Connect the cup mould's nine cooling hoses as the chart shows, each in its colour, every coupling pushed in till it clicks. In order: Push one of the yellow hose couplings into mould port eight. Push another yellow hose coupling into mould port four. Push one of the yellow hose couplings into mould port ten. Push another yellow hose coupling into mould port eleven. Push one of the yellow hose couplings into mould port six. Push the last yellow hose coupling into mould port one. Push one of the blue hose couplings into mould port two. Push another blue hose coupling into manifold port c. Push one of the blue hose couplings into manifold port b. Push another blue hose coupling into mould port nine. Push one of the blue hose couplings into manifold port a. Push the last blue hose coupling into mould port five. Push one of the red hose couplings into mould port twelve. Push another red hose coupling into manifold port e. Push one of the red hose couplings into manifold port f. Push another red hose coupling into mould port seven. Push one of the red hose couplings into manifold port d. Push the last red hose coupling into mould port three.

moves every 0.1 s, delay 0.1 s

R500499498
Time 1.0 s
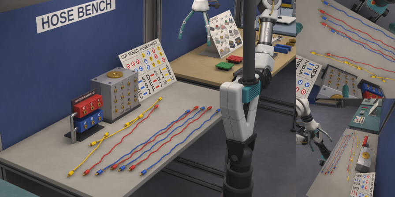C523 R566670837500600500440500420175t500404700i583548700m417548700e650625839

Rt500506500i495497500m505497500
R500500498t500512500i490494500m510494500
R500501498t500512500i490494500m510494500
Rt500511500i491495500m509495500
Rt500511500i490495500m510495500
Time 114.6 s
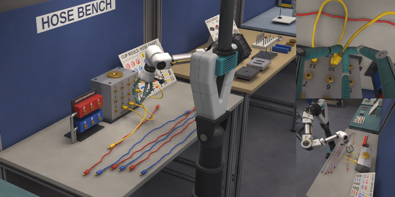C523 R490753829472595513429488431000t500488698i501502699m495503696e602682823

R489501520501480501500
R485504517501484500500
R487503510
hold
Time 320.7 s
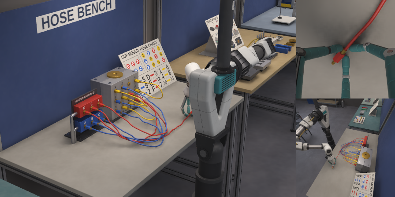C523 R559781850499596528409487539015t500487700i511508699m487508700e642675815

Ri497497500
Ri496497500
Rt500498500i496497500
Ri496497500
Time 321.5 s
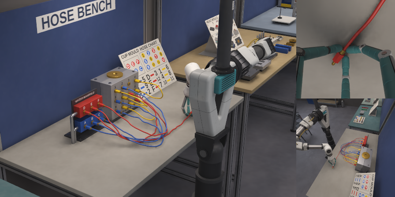C523 R558781851499596528409487539012t500486699i505504700m486508700e642676815

R494455498499493500500i495496500
R489441497499487499500t500508497i490494495m510494496
R483435496498481499500t500523492i474485485m527484488
R480437495498477499500t500524491i473483483m527484487
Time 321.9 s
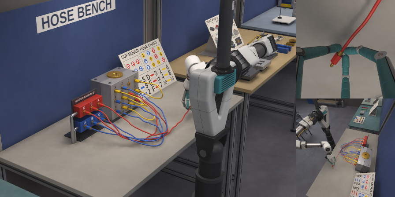C523 R557769850497596527406488533005t500486699i501501699m491505698e644672814

R479440495498475499500i472483483m523487488
R478443495499474499500t500527489i467480479m528484485
R476445495499474500500t500531486i462477475m532481482
R474448495499474500500i462477474m532481481
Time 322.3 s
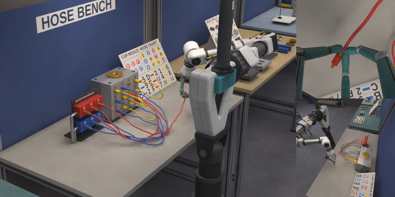C523 R550752849491597524401489508000t500487698i501501699m495503696e645668814

R471454495500474500500t500532486i461477474m533481481
R467460494500474500500
R461469493501474501500
R455478492501474501500t500531486i462478475m532482482
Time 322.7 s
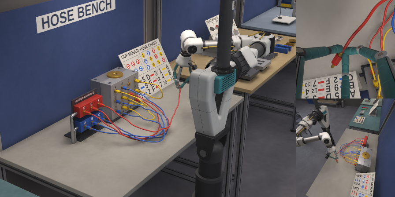C523 R539737848484597520403489478000t500488698i500501699m495502696e640671817

R450487491501474502500e467519516
R446493491502474502500e464520516
R443498490503474502500t500535483i458475470m536479478
R442501490503474502500t500539480i454472464m541477473
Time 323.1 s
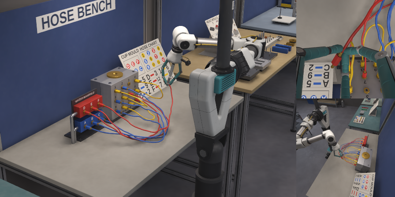C523 R523734845478596516413488453000t500488698i500501699m495502696e629677822

R443504492504474503500t500543478i450470460m545475469
R444506495503474503500
R448508502503475503500
R453509508502477502500
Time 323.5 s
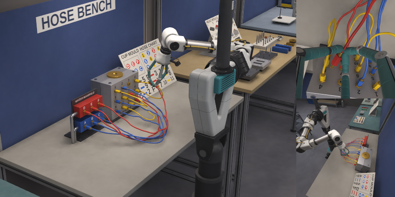C523 R506736844472595512429488431000t500488698i500501699m495502695e616684825

R462510512502481501500
R472509512501485501500
R483505508
R492502504
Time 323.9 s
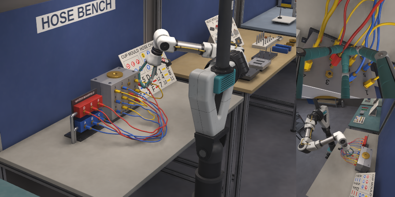C523 R496739847469595508442488420000t500488698i500501699m495502695e608687826

hold
hold
hold
hold
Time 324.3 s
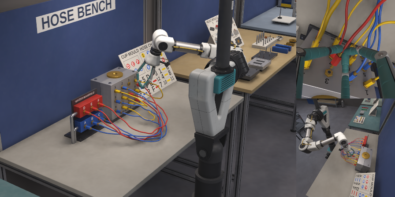C523 R494740848468595507444488418000t500488698i500501699m495502695e606688827

R492500501498498496500
R485502504496497492500
R480501506496497492500
R481500507
R485499506
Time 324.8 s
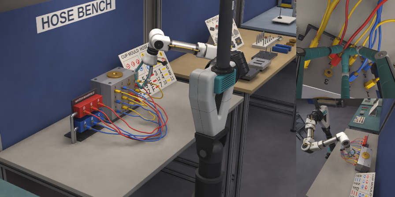C523 R491741849474597503445488417000t500488698i500501699m495502695e596689827

R489497506
R489496506
R488495507
R487494507
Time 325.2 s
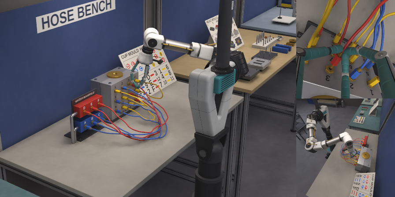C523 R487741851476597503445488417000t500488698i500501699m495502695e592689827

R487495507
R485495508
R484497508
R484495508
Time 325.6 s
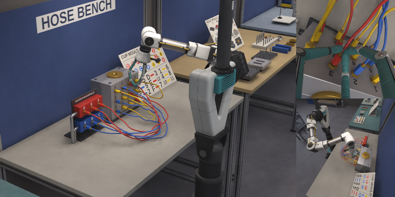C523 R485740853476597502445489417000t500488698i500501699m495502695e588689827

R484496508
R486495506
hold
R490496504
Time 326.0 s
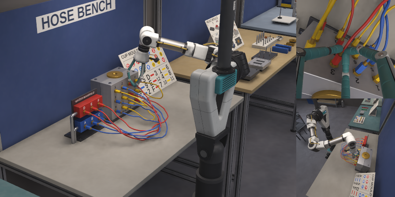C523 R484740854478597502445489417000t500488698i500501699m496503695e585689827

R493496502
R496497500e509498501
R499497499e512498501
R499498498501499502500e509498501
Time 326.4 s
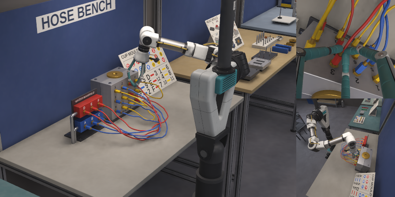C523 R484740854477597502445489417000t500488698i500501699m496502695e586689827

Re506498501
hold
R497497499
hold
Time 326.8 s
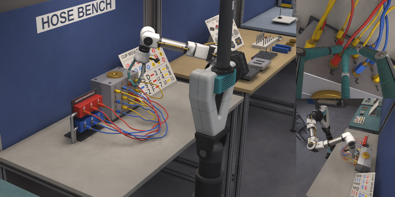C523 R484740854476597503445489417000t500488698i500501699m495502695e587689827

hold
R503488496t500537481i456474466m539478475
R509478492t500514493i483489487m515492492
R522467483500499501500t500486500i518510499m485509502
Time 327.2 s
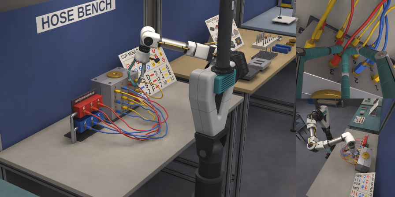C523 R484739853476597503445489417000t500487698i500501698m495502695e589688828

R535459475t500477501i531517501m474516504
R549457467500498501500t500475503i532520503m474516505
R553466464500497501500t500488501i517510502m486509502
R554474463500496501500t500498500
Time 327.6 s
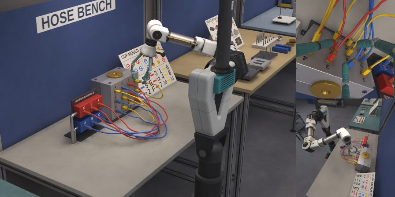C523 R494728847474597503447488416058t500464699i530518699m470517700e597685828

R555477462500496501500
R555479461500496501500
R552481464500497501500
R543485469500497500500
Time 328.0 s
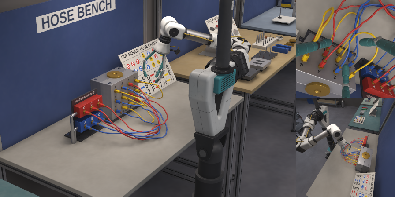C523 R512721835472596503450488414061t500463699i532519700m468519699e619678825

R533488476
R520492484499498500500
hold
hold
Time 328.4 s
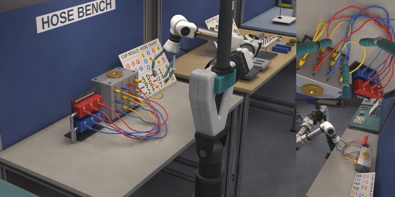C523 R520718829472596502452488413061t500463699i532519700m468519699e627674823

hold
hold
hold
hold
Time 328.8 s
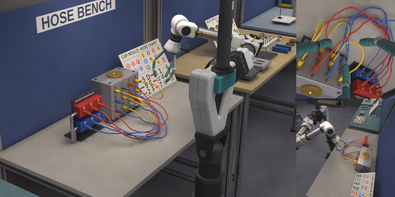C523 R520718829472596501452487413061t500463699i532519700m468519699e628674822

hold
hold
hold
hold
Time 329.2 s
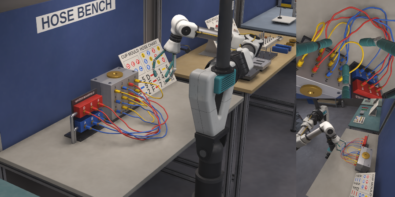C523 R520718829472596501452487413061t500463699i532519700m468519699e628674822

done
